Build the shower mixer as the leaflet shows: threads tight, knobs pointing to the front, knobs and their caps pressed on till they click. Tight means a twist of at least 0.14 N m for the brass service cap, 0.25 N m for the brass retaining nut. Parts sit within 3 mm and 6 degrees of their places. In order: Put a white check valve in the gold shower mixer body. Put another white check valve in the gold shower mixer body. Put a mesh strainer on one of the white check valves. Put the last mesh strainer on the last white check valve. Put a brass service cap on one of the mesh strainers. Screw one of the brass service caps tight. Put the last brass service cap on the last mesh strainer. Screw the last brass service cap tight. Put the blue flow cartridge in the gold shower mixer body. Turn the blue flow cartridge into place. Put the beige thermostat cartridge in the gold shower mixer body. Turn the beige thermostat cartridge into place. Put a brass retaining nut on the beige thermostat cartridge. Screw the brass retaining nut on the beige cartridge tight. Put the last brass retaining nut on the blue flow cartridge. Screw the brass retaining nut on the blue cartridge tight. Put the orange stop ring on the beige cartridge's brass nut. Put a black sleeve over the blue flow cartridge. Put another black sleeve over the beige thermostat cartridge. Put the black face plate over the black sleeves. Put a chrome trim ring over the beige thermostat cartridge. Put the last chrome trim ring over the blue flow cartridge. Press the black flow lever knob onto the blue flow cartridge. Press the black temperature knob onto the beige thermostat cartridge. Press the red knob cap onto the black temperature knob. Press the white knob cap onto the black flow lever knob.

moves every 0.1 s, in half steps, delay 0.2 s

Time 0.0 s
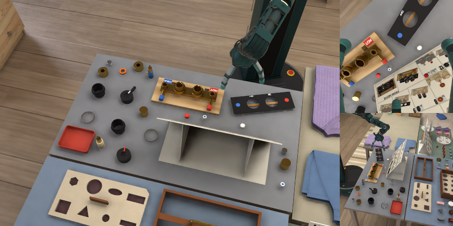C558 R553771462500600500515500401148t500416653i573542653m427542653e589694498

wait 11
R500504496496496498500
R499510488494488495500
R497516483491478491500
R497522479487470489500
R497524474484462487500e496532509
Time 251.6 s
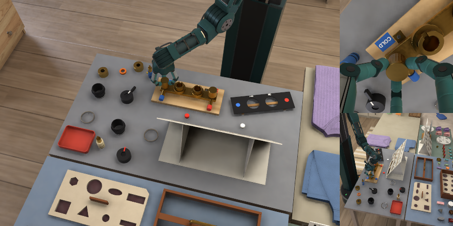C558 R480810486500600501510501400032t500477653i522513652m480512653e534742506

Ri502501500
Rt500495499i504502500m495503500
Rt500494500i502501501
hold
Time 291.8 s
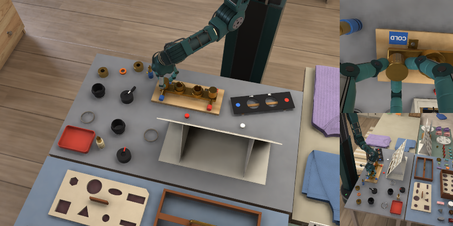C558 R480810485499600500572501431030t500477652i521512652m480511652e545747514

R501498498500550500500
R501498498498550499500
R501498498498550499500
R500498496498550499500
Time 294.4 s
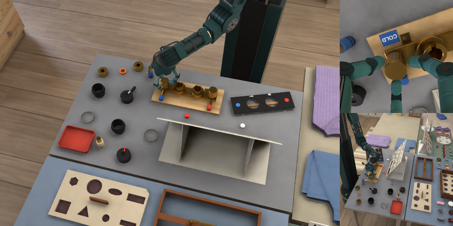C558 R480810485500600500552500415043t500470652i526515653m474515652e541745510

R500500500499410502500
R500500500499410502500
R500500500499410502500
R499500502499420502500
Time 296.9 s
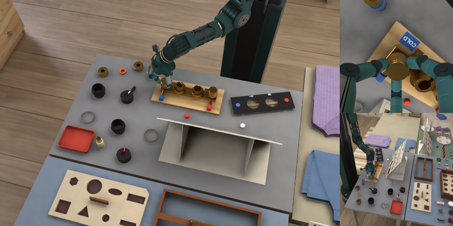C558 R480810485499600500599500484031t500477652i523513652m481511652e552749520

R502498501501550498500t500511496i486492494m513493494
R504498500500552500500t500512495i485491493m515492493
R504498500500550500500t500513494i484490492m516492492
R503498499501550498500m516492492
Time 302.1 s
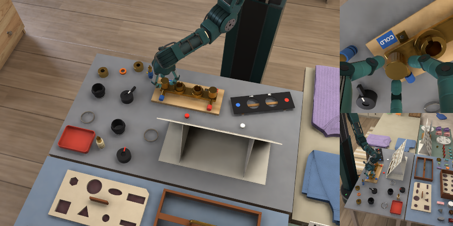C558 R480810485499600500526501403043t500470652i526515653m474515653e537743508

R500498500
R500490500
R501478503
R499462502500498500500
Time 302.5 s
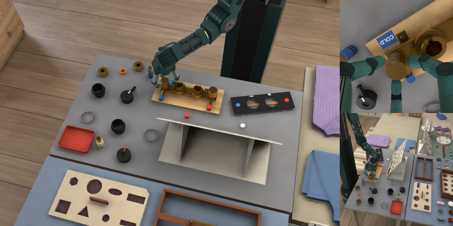C558 R480810485499600500526501403043t500470652i526515653m474515653e537743508

R498454504500494500500t500501500i498499500m501499500
R491464509500482500500i499500500m501500500
R487484518501470498500t500502500i499499500m501499500
R480496521501464498500t500504499i495497498m505497498
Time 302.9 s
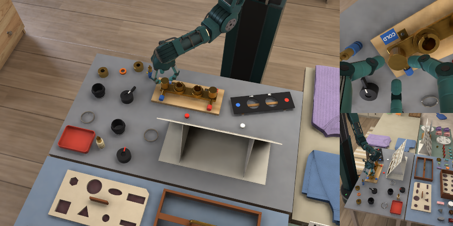C558 R479802486498600500529501404042t500470652i525515653m475515653e538744508

R479500523500464500500t500502500i498499500m502499500
R479502523500464500500t500503499i496497499m504498499
R479502523500464500500t500501501i500500501m500500501
R482500522500462500500t500503499i496498499m504498499
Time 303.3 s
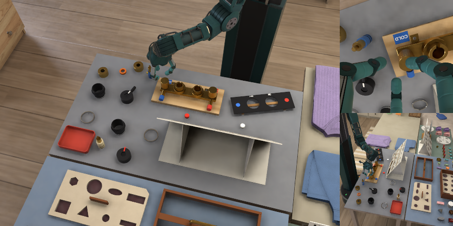C558 R475801490499600500552500414036t500473652i522513652m478513652e539745511

R484500523499464502500t500501501i500500501m500500501
R481500524499464502500t500502499i497498499m503498499
R479500523500464500500t500501501i500500501m500500501
R480500521500462500500t500502499i496498499m503498499
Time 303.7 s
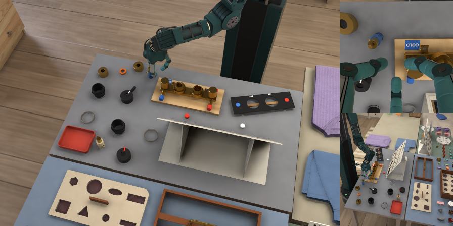C558 R472801495500600500572500431032t500475652i521512652m479512652e541746515

R482500522500462500500t500501501i500500501m500500501
R482500522500464500500t500502499i497498499m503498499
R482500522499464502500t500500501i501501500m499500500
R482506522499466502500m499500500
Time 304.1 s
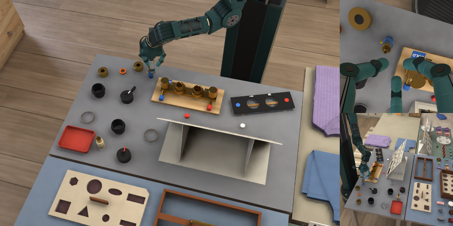C558 R467801500500600500588500453028t500477652i519511652m481511652e543747518

R483512521500468500500
R486512515500476500500
R491508509500484500500
R496504503
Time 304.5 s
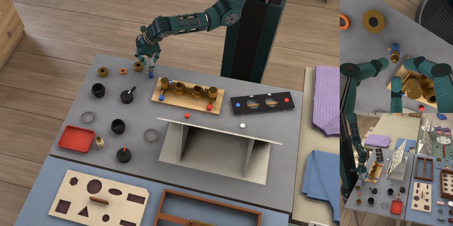C558 R464803504501600500597499476029t500477653i519511652m481511652e543748521

hold
R500500500
hold
hold
R501506498
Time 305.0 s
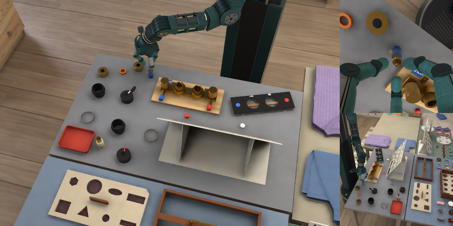C558 R463804505500600500598500480029t500477653i520511652m481511652e543748522

R503512499
R504520497
R503526499
R503532499
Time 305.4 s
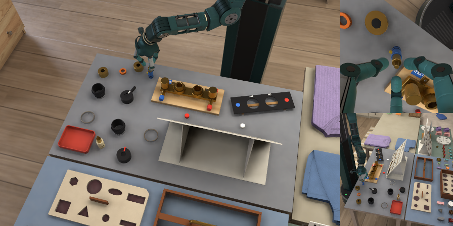C558 R463805505501600500598499480029t500477653i520511652m481511652e543748522

R502532501
R500524500
R500514500
R500506500
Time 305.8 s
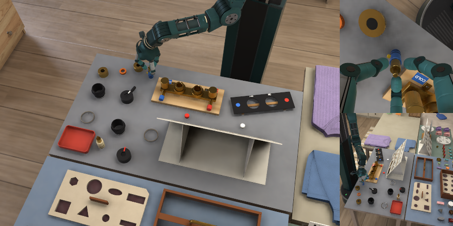C558 R464812504501600500598499480029t500477653i520511652m481511652e543748522

hold
hold
R499500497
Rt500504499i498499500m502499500
Rt500506499i496498500m503498500
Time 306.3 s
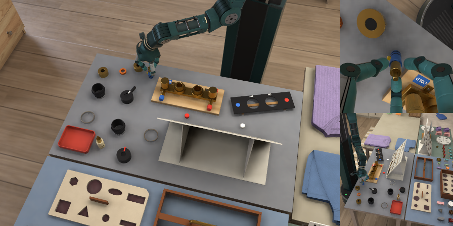C558 R464813504500600500598500480029t500477653i520511652m481511652e543748522

hold
Rt500505500i496498500m504498500
Rt500504500i496498500m504498500
Rt500504500i496498500
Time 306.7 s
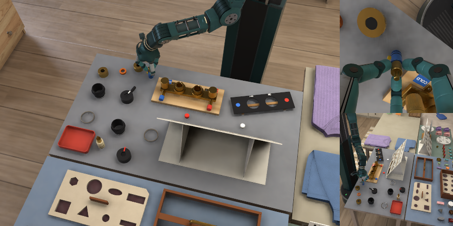C558 R463813504500600500598500480021t500482652i516509652m483510652e543748521

Rt500499500i501500500m504498500
Rm504498501
Rm504498500
Rm505497500
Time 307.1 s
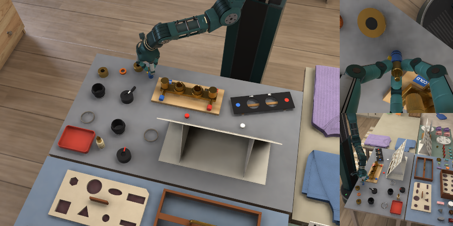C558 R463813504500600500598500480016t500484653i516509653m487507652e543748521

Rt500504498i495497497m504498497
Rt500507497i491495496m507496495
Rt500508497i490494496m507496495
Rt500508497i489494495m509495495
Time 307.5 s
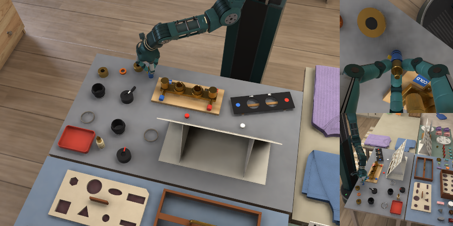C558 R463813504500600500598500480014t500483652i516509652m490506652e543748521

Rt500509496i488493494
Rm509495495
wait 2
R498490499
R498478499
R501458498
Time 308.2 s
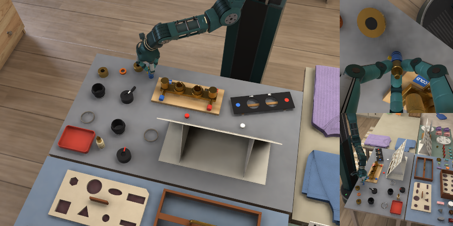C558 R463813504500600500598499480012t500485652i515509652m491505651e543748521

R510446498
R526446493500506500500t500510496i486493493m510494494
R545454487500512500500t500511495i485492492m511494493
R560462483500518500500t500512494i483491491m513493492
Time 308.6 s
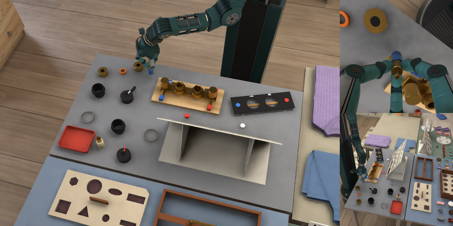C558 R464804504500600500598500480012t500485652i515509652m491505651e544748522

R568468480500518500500
R567474478501520498500
R563476473501522498500
R555482465504526497500
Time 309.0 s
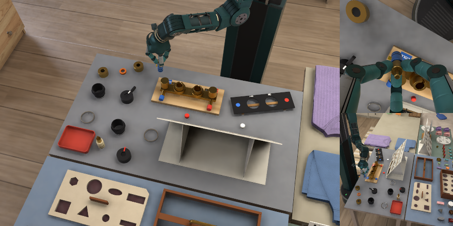C558 R477796500499600500595501468011t500485652i515508652m491505651e552750523

R550490458506532496500
R546496452506536496500
R544502448506536496500
R536506446506530496500
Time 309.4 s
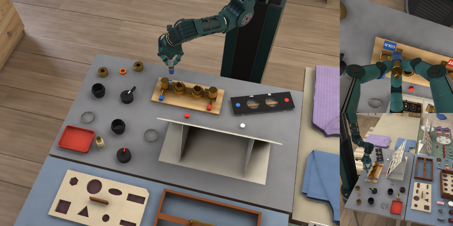C558 R488793493500600503586501449011t500485652i515508652m491505651e555750522

R527510451504524497500i483491490m512493493
R514510462501514498500
R504510475
R499506488
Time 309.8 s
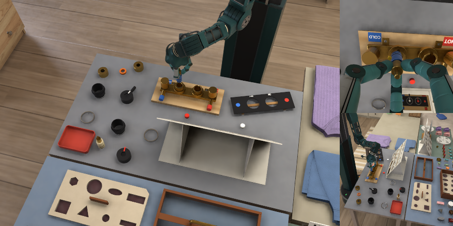C558 R496795483502600506574502433011t500485652i515508652m491505651e552749516

hold
R500500500t500512494i483491490m512494493
Ri483492490
Ri482492490
Ri482492490
Ri482492490
